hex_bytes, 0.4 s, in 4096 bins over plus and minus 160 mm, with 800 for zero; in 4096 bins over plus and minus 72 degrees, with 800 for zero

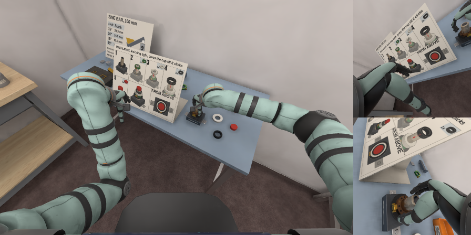R 101 526 459, 0 100 0, -22 0 98, 58, tips 13 5 105, 18 75 106, 3 75 105. L -194 398 341, 0 100 0, 0 0 -100, 81, tips 13 10 103, 18 -89 104, 3 -90 105. Base. Head 0 50. Camera 1462, 0 79 61, 100 0 0

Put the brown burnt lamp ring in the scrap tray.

80D7FD8658008008004BB8017FA8018007F18008007F8800800800800800800800000800800800800800800800800800800800800800800
